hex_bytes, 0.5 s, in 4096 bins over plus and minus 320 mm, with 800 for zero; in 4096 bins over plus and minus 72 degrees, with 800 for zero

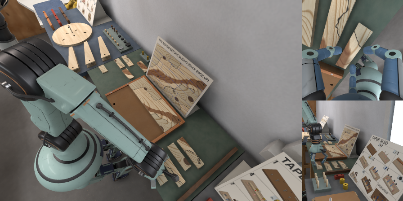R 6 672 86, 5 100 3, -84 6 -54, 58, tips 0 -37 138, 32 19 139, -32 19 138. Base. Camera 693, 0 84 54, 100 0 0

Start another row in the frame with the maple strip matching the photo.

8108038497F28027F3984800800800800800800800800800800800800
